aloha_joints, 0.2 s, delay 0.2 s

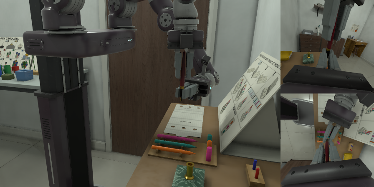R joints -12 17 37 96 1 30 81, 416 -114 1033, 1 1 -100, 94 34 1, 20. L joints -12 67 64 18 -91 -91 -148, 416 -113 973, -23 -97 0, -97 23 1, 11. Torso joints 833. Camera 560 -763 1170, -38 88 -29, 92 40 0
[-0.206, 1.169, 1.114, 0.311, -1.593, -1.581, -2.587, 0.11, -0.204, 0.294, 0.646, 1.677, 0.011, 0.516, 1.417, 0.22, 0.833]

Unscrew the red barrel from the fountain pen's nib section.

[-0.206, 1.170, 1.114, 0.311, -1.593, -1.581, -2.587, 0.00, -0.202, 0.296, 0.643, 1.683, 0.016, 0.512, 2.294, 0.22, 0.833]
